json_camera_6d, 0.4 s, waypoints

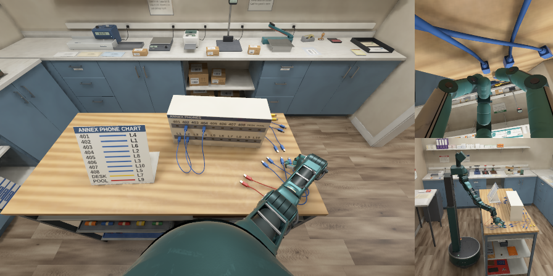R 445 118 831, 2 -13 99, -68 -73 -9, 16, tips 0 -9 153, 25 14 152, 10 -6 134. Base. Head 0 50. Camera 749, 0 -64 -77
{"arm": {"position": [0.445, 0.118, 0.831], "rotation": [-0.738, 0.667, 0.103, -0.675, -0.732, -0.088], "gripper": 0.016, "thumb": [0.000, -0.009, 0.153], "index": [0.025, 0.014, 0.152], "middle": [0.010, -0.006, 0.134]}, "base": [0.000, 0.000, 0.000], "head": [0.000, 0.872]}

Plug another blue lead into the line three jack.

{"arm": {"position": [0.446, 0.123, 0.844], "rotation": [-0.734, 0.672, 0.099, -0.679, -0.728, -0.091], "gripper": 0.016, "thumb": [0.000, -0.008, 0.153], "index": [0.025, 0.015, 0.152], "middle": [0.010, -0.006, 0.133]}, "base": [0.000, 0.000, -0.001], "head": [0.001, 0.872]}
